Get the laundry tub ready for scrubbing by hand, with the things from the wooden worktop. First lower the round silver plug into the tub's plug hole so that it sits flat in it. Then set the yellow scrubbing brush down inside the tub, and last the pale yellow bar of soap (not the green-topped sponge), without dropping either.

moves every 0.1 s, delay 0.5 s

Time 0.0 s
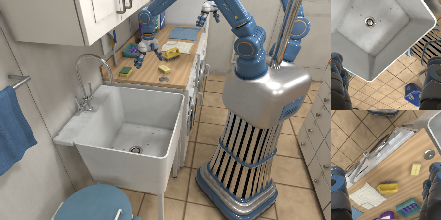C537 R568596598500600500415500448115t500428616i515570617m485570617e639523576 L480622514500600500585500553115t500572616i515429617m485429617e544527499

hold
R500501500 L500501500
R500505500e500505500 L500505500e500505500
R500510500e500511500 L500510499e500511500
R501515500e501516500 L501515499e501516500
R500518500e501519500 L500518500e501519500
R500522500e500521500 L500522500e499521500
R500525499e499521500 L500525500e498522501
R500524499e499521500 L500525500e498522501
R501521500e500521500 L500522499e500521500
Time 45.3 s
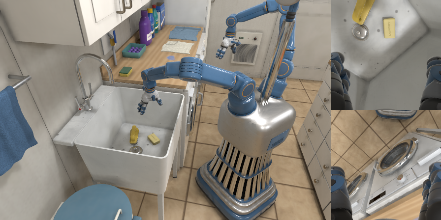C537 R607653609500600500415500448115t500428616i515570617m485570617e670571573 L477692517498600503583500556115t500572615i515431618m485431618e529608465

hold
hold
hold
hold
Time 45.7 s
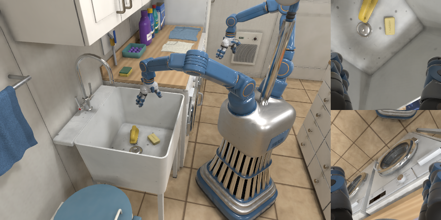C537 R607653609500600500415500448115t500428616i515570617m485570617e670571573 L476682516498600503583500556115t500572615i515429617m485429617e533603465

hold
hold
hold
hold
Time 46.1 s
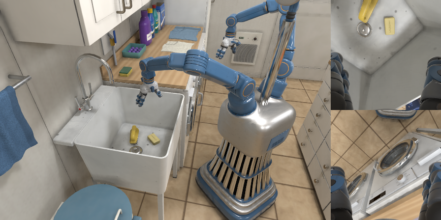C537 R607653609500600500415500448115t500428616i515570617m485570617e670571573 L476682516498600503583500556115t500572615i515430618m485429617e532603466

hold
hold
hold
hold
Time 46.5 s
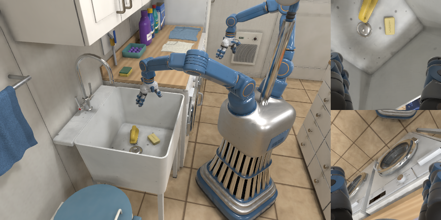C537 R607653609500600500415500448115t500428616i515570617m485570617e670571573 L476682516498600503583500556115t500572615i515430618m485429617e532603466

hold
hold
hold
hold
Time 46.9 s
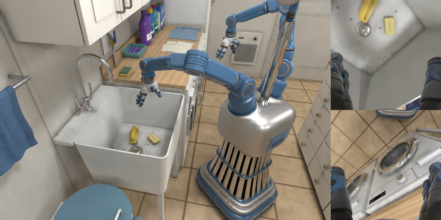C537 R607653609500600500415500448115t500428616i515570617m485570617e670571573 L476682516498600503583500556115t500572615i515430618m485429617e532603466

done
